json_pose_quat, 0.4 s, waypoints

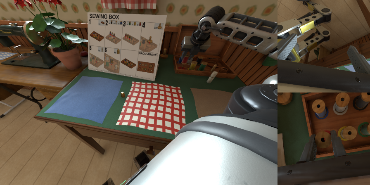R 369 -564 863, 35 -34 -87, -70 -71 0, 30. L 191 334 893, -8 -36 -93, 97 -23 0, 110. Base. Head -35 46. Camera 106 -46 1104, 57 -40 -72, -57 -82 0
{"right": {"position": [0.369, -0.564, 0.863], "rotation": [0.095, 0.895, -0.367, 0.236], "gripper": 0.030}, "left": {"position": [0.191, 0.334, 0.893], "rotation": [0.119, 0.771, 0.607, -0.149], "gripper": 0.110}, "base": [0.000, 0.000, 0.000], "head": [-0.612, 0.803]}

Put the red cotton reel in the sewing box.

{"right": {"position": [0.372, -0.566, 0.859], "rotation": [0.095, 0.895, -0.367, 0.237], "gripper": 0.026}}
